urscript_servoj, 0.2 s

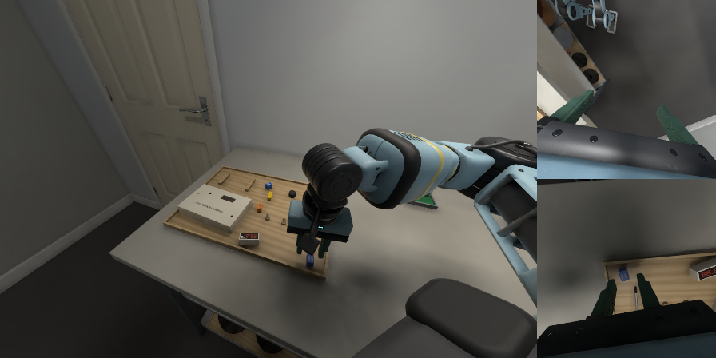R joints 123 56 -86 133 95 -93 114, 381 -220 59, 0 1 -100, 60 80 1, 36. L joints 141 74 -77 124 114 -113 55, 362 353 209, 0 0 -100, 0 100 0, 110. Torso joints 355. Base. Head -25 36. Camera 211 -37 421, 73 -34 -59, -42 -91 0
servoj([2.1502, 0.9849, -1.5029, 2.3245, 1.6573, -1.6240, 1.9865]) # right
rq_move(171) # right
servoj([2.4674, 1.2987, -1.3450, 2.1593, 1.9963, -1.9781, 0.9608]) # left
rq_move(0) # left
set_torso([0.355])
set_base([0.000, 0.000, 0.0000])
set_head([-0.4367, 0.6282])

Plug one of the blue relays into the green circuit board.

servoj([2.1095, 0.9944, -1.5262, 2.3362, 1.6040, -1.6060, 1.9598]) # right
rq_move(190) # right
set_base([0.000, 0.000, -0.0002])
